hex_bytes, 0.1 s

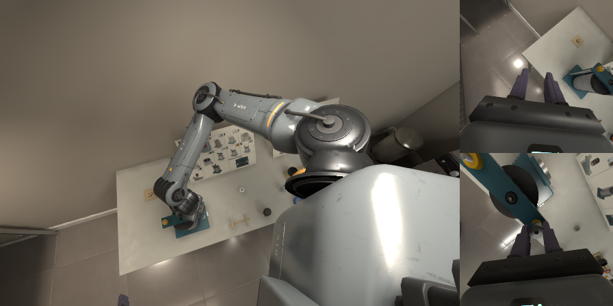R -141 795 114, 1 100 0, 22 0 97, 28. L -346 705 -184, -49 81 33, 56 0 83, 34. Camera 1049, 0 90 44, 100 0 0

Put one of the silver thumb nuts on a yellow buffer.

805804807800800800FFF800800800800800800A2E
